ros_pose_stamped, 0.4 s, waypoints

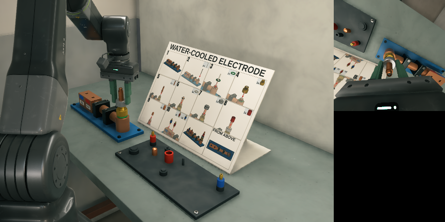R 512 275 121, 0 0 -100, -38 92 0, 35. Base. Camera -155 -508 555, 68 60 -42, 66 -75 0
pose: {position: {x: 0.5121, y: 0.2749, z: 0.1206}, orientation: {x: 0.194, y: -0.981, z: 0.001, w: 0.002}}
gripper: {position: 0.0353}
base: {forward: 0.0000, left: 0.0000, turn_left: 0.000}

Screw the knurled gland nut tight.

pose: {position: {x: 0.5121, y: 0.2741, z: 0.1206}, orientation: {x: -0.057, y: -0.998, z: 0.001, w: 0.001}}
gripper: {position: 0.0254}
